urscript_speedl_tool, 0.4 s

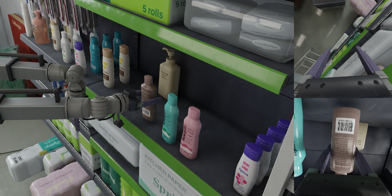R 38 563 907, 74 18 64, -65 0 76, 63. L -269 757 984, 0 100 0, 9 0 100, 80. Camera 1872, 2 53 84, 100 -3 0

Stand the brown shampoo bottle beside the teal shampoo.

speedl(in_tool([0.033, -0.069, -0.014, 0.14, 0.12, 0.03]), a=5) # right
rq_move(84) # right
speedl(in_tool([0.000, 0.000, 0.000, 0.00, 0.00, 0.00]), a=5) # left
rq_move(0) # left
